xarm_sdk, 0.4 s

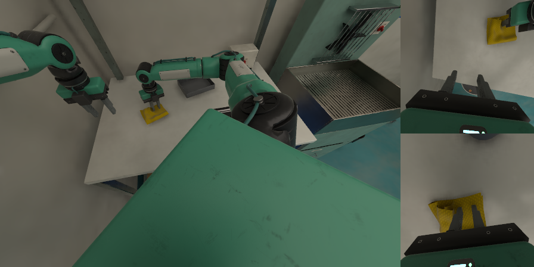R 600 -361 17, 2 6 -100, -38 -92 -7, 22. L 564 -135 216, 0 0 -100, -67 -74 0, 50. Camera 94 -60 584, 30 -44 -85, -83 -56 0
right.set_servo_cartesian([600.5, -361.4, 16.7, -176.2, 0.5, -22.1])
right.set_gripper_position(173)
left.set_servo_cartesian([563.5, -134.5, 216.3, -179.9, 0.0, -42.0])
left.set_gripper_position(383)

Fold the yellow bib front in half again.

right.set_servo_cartesian([604.0, -351.9, 15.3, -177.6, 0.7, -22.3])
right.set_gripper_position(326)
left.set_servo_cartesian([563.7, -134.4, 216.2, -179.9, 0.0, -42.0])
